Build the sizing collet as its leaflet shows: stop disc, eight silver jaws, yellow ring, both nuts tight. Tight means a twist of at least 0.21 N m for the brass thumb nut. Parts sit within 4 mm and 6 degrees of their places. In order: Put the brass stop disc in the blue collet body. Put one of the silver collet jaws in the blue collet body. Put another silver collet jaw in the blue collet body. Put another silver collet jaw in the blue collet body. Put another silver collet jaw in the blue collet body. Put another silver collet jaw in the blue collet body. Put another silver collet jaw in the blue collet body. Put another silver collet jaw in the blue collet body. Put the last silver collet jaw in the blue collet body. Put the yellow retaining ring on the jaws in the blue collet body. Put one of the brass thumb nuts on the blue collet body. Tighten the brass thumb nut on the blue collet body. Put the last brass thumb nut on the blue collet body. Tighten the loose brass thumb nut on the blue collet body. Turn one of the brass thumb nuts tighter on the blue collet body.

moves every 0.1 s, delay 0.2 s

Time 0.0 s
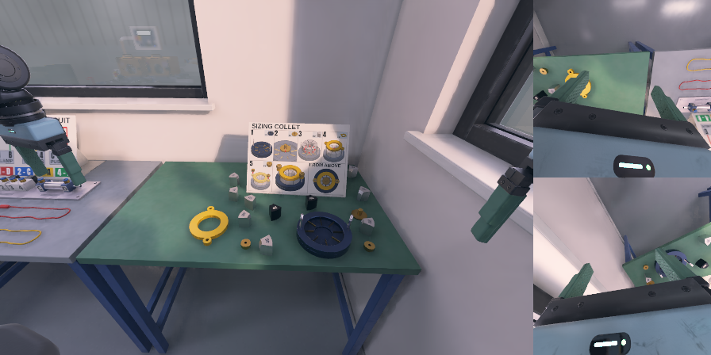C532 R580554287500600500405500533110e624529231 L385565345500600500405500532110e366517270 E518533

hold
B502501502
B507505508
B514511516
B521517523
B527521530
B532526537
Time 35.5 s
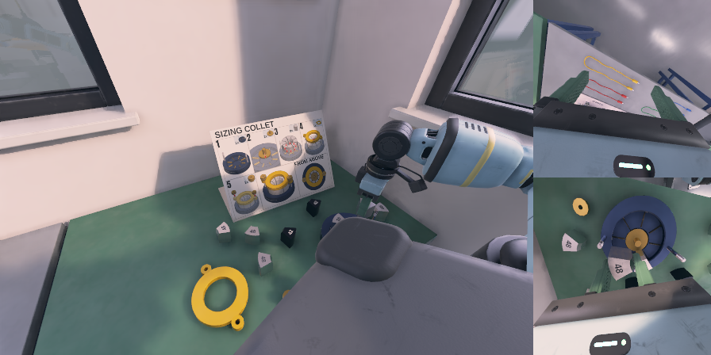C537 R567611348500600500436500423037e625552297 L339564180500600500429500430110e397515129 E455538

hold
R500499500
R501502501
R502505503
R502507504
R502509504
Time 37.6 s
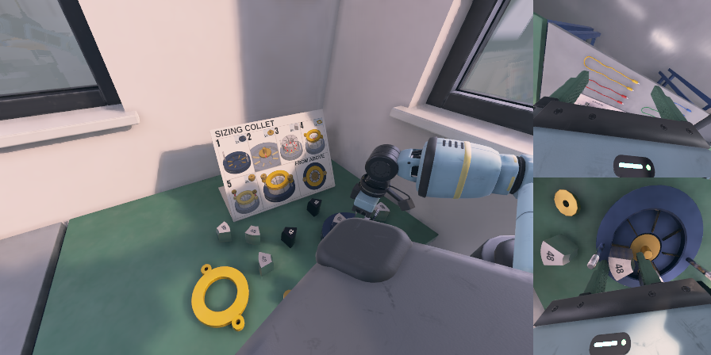C537 R569626349500600500436500423049e624551300 L339563179500600500429500430110e397515129 E455538

hold
R500488500
R500476499500500500515
R501468500
R501464501e503501495
R500461501e502502497
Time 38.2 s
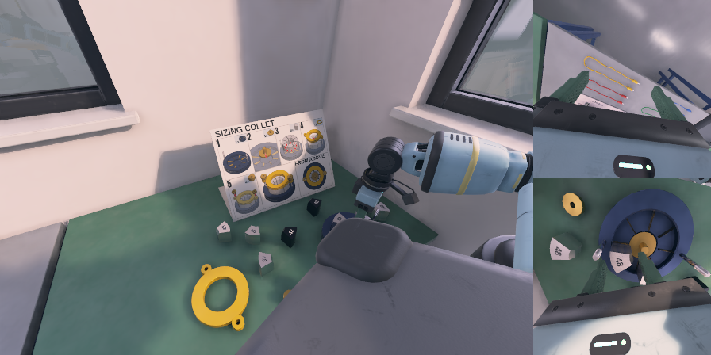C537 R569617349500600500436500423064e625550298 L339563179500600500429500430110e397515129 E455538

R499462500e500500500
R500471499e499501501
R500479499
R500489500
hold
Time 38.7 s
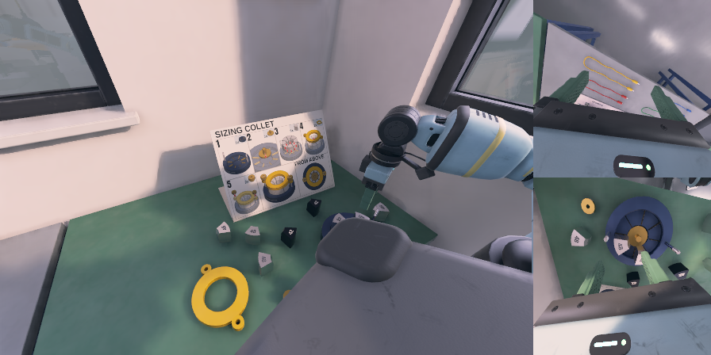C537 R569600349500600500436500423064e625551297 L339563179500600500429500430110e397515129 E455538

hold
R500500500
hold
Re501493499
Re500486500
Re500481499
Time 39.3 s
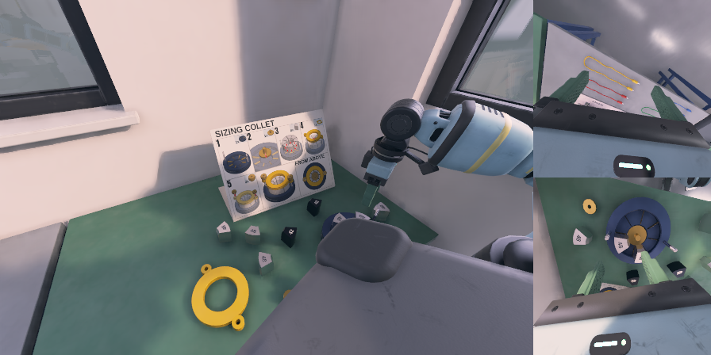C537 R569599349500600500436500423064e625551297 L339563179500600500429500430110e397515129 E455538

Re500483499
R500500500e499482499
Re499481499
Re498483500
Re498481499
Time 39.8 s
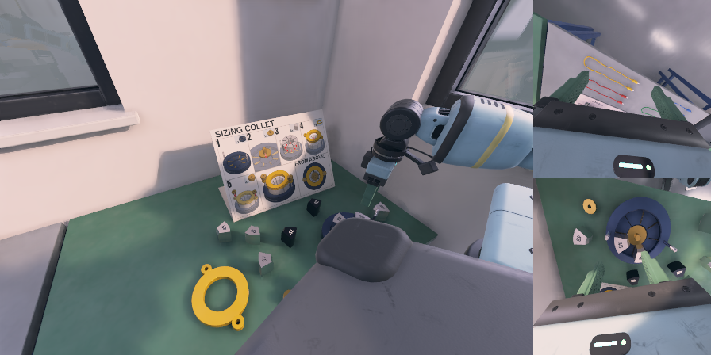C537 R569599349500600500436500423064e625540297 L339563179500600500429500430110e397515129 E455538

Re497480499
Re496481500
Re496480499
Re495479499
Re494479500
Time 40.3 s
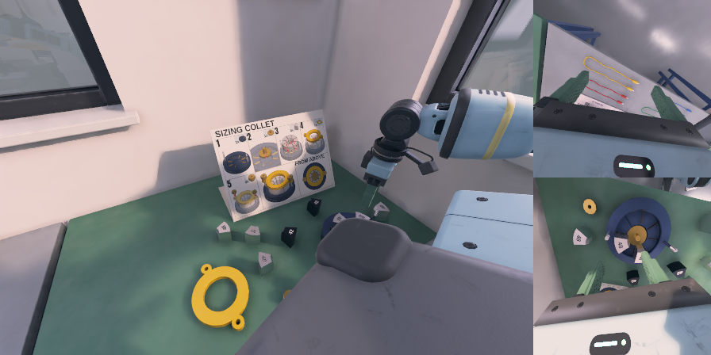C537 R569599349500600500436500423064e624532297 L339563179500600500429500430110e397515129 E455538

Re493479500
Re492479500
Re491478500
Re490477500
Re491481501
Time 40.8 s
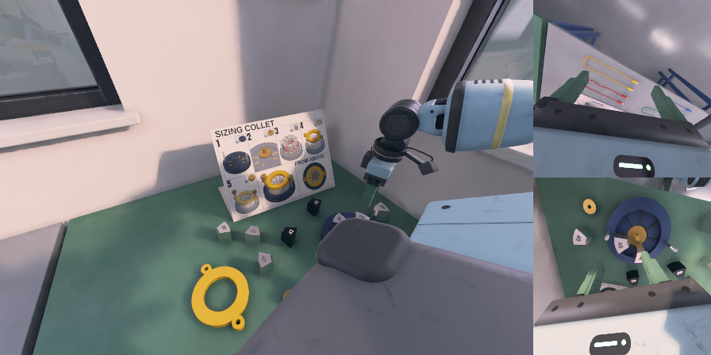C537 R569599349500600500436500423064e619518297 L339563179500600500429500430110e397515129 E455538

hold
hold
hold
hold
hold
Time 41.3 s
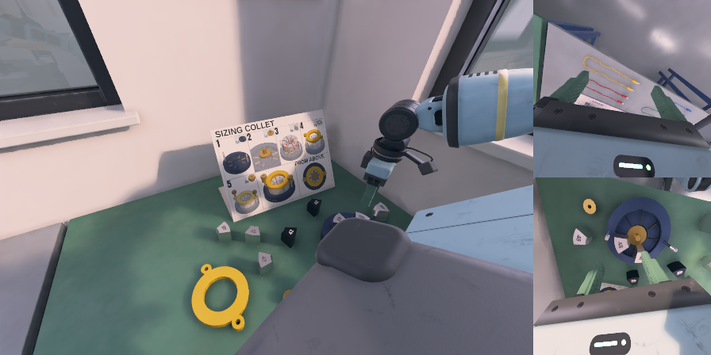C537 R569599349500600500436500423064e617514297 L339563179500600500429500430110e397515129 E455538

B499496505
B498491514
B498485523
B497479531
B496473538
B496469544
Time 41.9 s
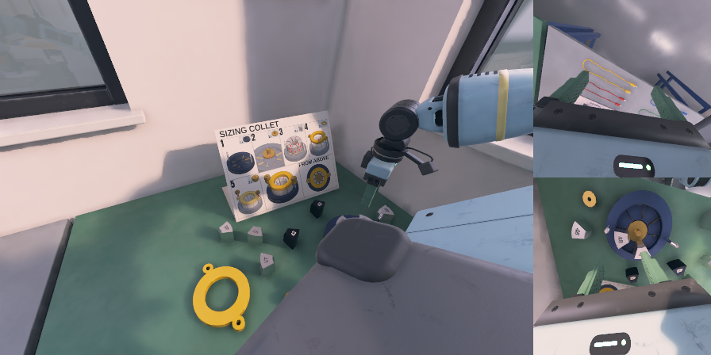C537 R569599349500600500436500423064e617514297 L339563179500600500429500430110e397515129 E455538

B496467548
B496465551
B496464552
B496464553
B496466551
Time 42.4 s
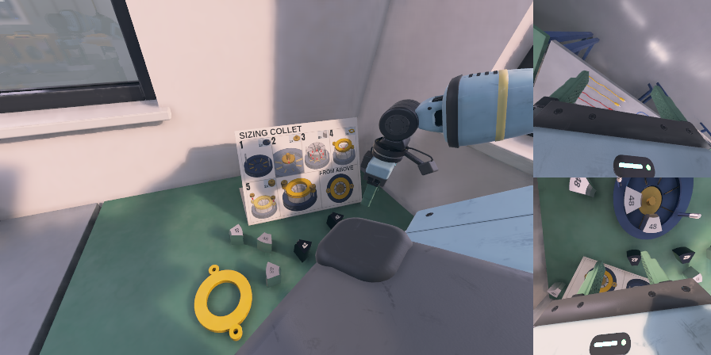C537 R569599349500600500436500423064e616514301 L339563179500600500429500430110e400515128 E455538

B496468547
B496472541
B496477535
B497481528
B498487519
